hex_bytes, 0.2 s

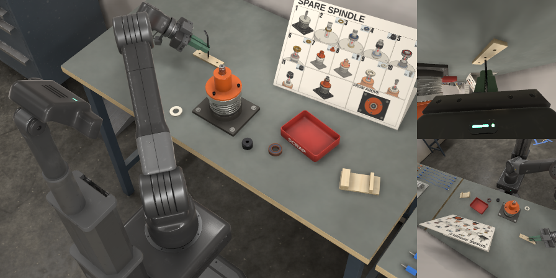R -121 1294 1424, 80 59 -13, 16 0 99, 4. Base. Camera 1349, -7 78 62, 100 9 0

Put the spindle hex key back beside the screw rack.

80B7FE80B800800800FFF800800800
